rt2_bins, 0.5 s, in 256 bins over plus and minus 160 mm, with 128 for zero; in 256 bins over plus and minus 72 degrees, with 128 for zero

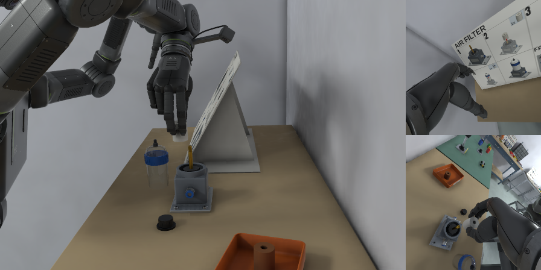R 440 -176 162, -1 0 -100, -39 -92 0, 21, tips 15 29 124, 24 65 125, 6 66 125, -10 42 56, -22 41 51. L 504 321 237, 0 0 -100, -100 0 0, 96, tips 15 12 123, 21 -106 124, 4 -106 125, -13 -107 122, -28 -104 102. Base. Camera 309 -964 357, 21 94 -26, 97 -23 -4

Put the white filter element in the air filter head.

0 137 129 125 128 128 128 239 128 130 127 127 127 128 128 128 128 128 128 128 128 128 128 128 128 128 128 128 128 0 128 128 128 128 128 128 128 128 128 128 128 128 128 128 128 128 128 128
